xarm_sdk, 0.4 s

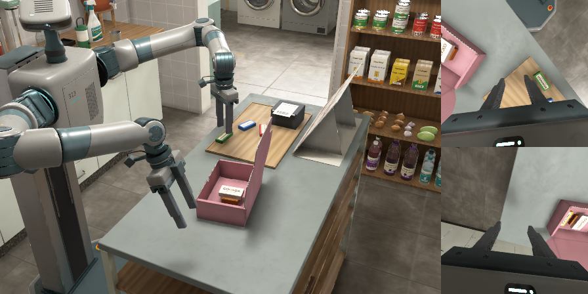R 629 -313 181, 35 1 -94, -2 100 0, 75. L 553 256 135, 0 -1 -100, -75 67 -1, 54. Base. Camera 1033 -1204 992, -28 81 -52, 95 31 -1
right.set_servo_cartesian([629.1, -313.2, 180.5, -179.8, 20.4, -178.6])
right.set_gripper_position(498)
left.set_servo_cartesian([552.9, 255.5, 134.9, -179.5, -0.2, -131.7])
left.set_gripper_position(359)
base.move(0.0, 0.0, 0.0)

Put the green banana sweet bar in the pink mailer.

right.set_servo_cartesian([628.8, -312.3, 181.1, -179.8, 20.4, -178.6])
left.set_servo_cartesian([514.3, 366.8, 106.0, -180.0, -0.2, -107.2])
